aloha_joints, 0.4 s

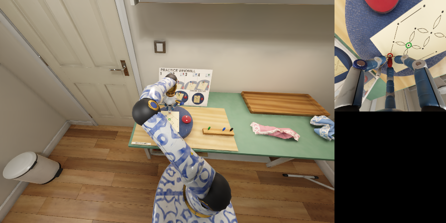R joints -54 60 -67 88 -123 -72 44, 565 130 904, 0 0 -100, -41 91 0, 23, tips 0 -20 147, 17 10 146, -17 10 146. Torso joints 521. Base. Head 0 50. Camera 17 151 1540, 64 0 -77, 0 -100 0
[-0.940, 1.044, -1.176, 1.532, -2.145, -1.250, 0.764, 0.16, 0.000, -0.020, 0.147, 0.017, 0.010, 0.146, -0.017, 0.010, 0.146, 0.521, 0.000, 0.000, 0.000, -0.001, 0.878]

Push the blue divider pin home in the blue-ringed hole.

[-0.951, 1.018, -1.224, 1.507, -2.168, -1.311, 0.776, 0.16, 0.000, -0.020, 0.147, 0.017, 0.010, 0.146, -0.017, 0.010, 0.146, 0.520, 0.000, 0.000, 0.000, -0.004, 0.879]
